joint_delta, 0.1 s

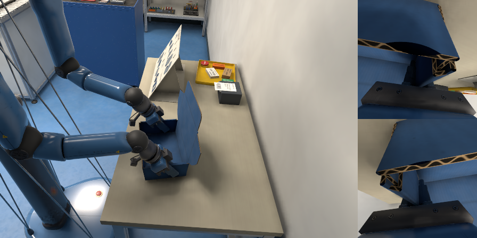R joints -12 -2 90 -1 -53 2, 538 -124 916, 57 10 -82, -18 98 0, 13. L joints -22 -6 94 -21 -60 39, 494 117 913, 57 10 -82, -18 98 0, 14. Torso joints 841. Base. Camera 515 -675 1677, 4 75 -67, 100 1 6

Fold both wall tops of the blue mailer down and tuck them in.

R503506460503531498488 L500506465494526512497 T497 B500500500
